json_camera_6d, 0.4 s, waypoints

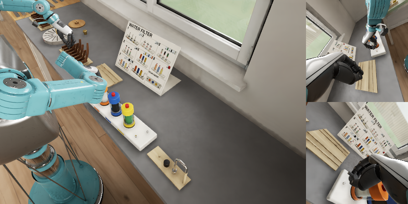R -322 -101 1228, 5 73 68, 81 -43 40, 11, tips 16 32 124, 24 58 125, 7 58 125. L -468 -316 1255, -1 69 73, -97 -20 17, 0, tips 15 -43 123, 24 -50 125, 6 -51 124. Base. Camera 948, 0 -68 -73
{"right": {"position": [-0.322, -0.101, 1.228], "rotation": [-0.583, -0.527, 0.618, 0.811, -0.427, 0.400], "gripper": 0.011, "thumb": [0.016, 0.032, 0.124], "index": [0.024, 0.058, 0.125], "middle": [0.007, 0.058, 0.125]}, "left": {"position": [-0.468, -0.316, 1.255], "rotation": [-0.259, 0.699, -0.666, -0.966, -0.195, 0.171], "gripper": 0.000, "thumb": [0.015, -0.043, 0.123], "index": [0.024, -0.050, 0.125], "middle": [0.006, -0.051, 0.124]}, "base": [0.000, 0.000, 0.000]}

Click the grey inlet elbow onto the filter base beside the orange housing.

{"right": {"position": [-0.317, -0.064, 1.256], "rotation": [-0.580, -0.535, 0.615, 0.813, -0.426, 0.396], "gripper": 0.000, "thumb": [0.017, 0.047, 0.120], "index": [0.023, 0.052, 0.123], "middle": [0.006, 0.051, 0.122]}, "left": {"position": [-0.469, -0.316, 1.255], "rotation": [-0.257, 0.702, -0.664, -0.966, -0.190, 0.173], "gripper": 0.000, "thumb": [0.016, -0.050, 0.121], "index": [0.022, -0.046, 0.124], "middle": [0.006, -0.049, 0.123]}, "base": [0.000, 0.000, 0.001]}
